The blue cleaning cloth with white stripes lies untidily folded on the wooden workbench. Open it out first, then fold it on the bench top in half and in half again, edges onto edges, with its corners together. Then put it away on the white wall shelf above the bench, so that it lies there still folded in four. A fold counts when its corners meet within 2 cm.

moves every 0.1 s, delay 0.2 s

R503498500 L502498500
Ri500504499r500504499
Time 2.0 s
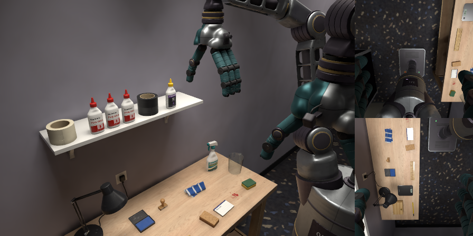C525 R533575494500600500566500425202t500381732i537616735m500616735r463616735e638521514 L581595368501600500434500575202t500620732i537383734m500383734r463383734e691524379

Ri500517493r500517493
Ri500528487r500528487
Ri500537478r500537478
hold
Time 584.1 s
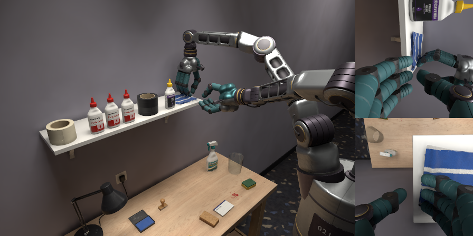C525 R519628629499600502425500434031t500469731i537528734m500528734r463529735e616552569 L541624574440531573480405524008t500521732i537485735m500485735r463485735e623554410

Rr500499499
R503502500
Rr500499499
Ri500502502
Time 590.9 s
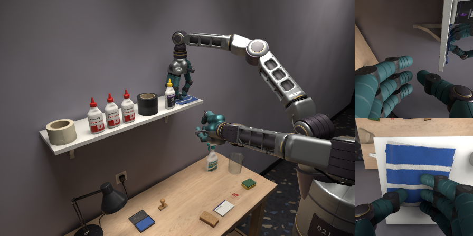C525 R504628614500600501425501434027t500471732i537525734m500527734r463526735e607555567 L538653546474534590491406533008t500521732i537485735m500485735r463485735e610590372

R515501487i500503500e508491495
R515502487r500502500
R515501486
R516501486
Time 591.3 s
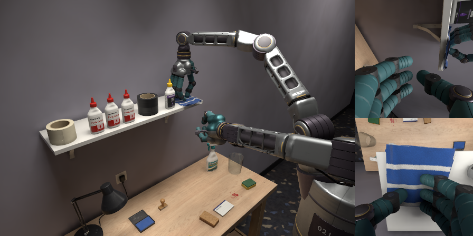C525 R509628609500600501425500434027t500471732i537526734m500526735r463526734e613548564 L538653545474534590491406533008t500521732i537485735m500485735r463485735e610590372

R515501486i500502501m500502500
R515501486
R515501486
R516501487
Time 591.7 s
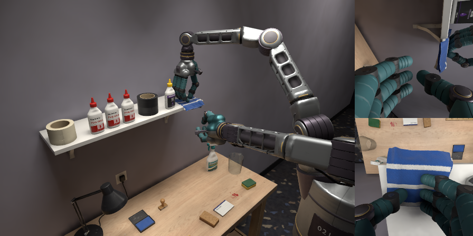C525 R514628603500600501425501434027t500471732i537527734m500526735r463527734e619541560 L538653545474534590491406533008t500521732i537485735m500485735r463485735e610590372

R516501487
R516501486r500500501
R515500486i500501501
R515500487t500498501
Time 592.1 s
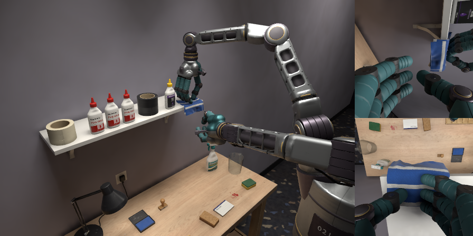C525 R519629598500600501425501434028t500471732i537527734m500527734r463527734e624536555 L538653545474534590491406533008t500521732i537485735m500485735r463485735e610590372

R511501491i500499500m500501501
hold
hold
Ri500499499
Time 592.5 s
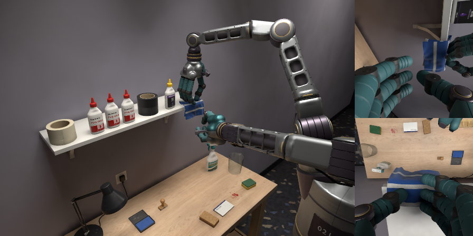C525 R523629593500600501425501434028t500471732i537528735m500527734r463527735e627531549 L538653545474534590491406533008t500521732i537485735m500485735r463485735e610590372

hold
Rr500501500
hold
hold
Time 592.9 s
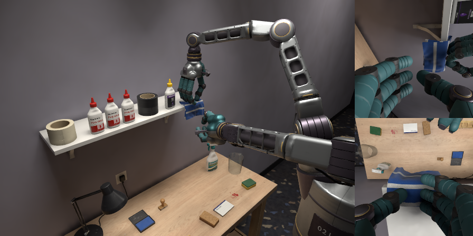C525 R523629593500600501425500434028t500470732i537527734m500527735r463527735e627531550 L538653546474534590491406533008t500521732i537485735m500485735r463485735e610590372

hold
hold
hold
hold
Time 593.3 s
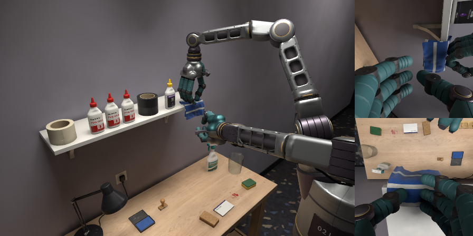C525 R523629593500600500425501434028t500470732i537527734m500527735r463527734e627531550 L538653545473534590491406533008t500521732i537485735m500485735r463485735e610590372

Rt500499500
Rr500502500
hold
hold
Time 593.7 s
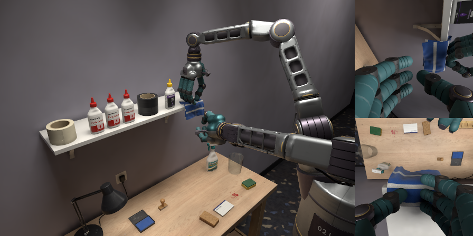C525 R523629593500600500425501434028t500470732i537527734m500527735r463527734e627531550 L538653545473534590491406533008t500521732i537485735m500485735r463485735e610590372

Rr500501501
Rm500501500
Rt500499501
hold
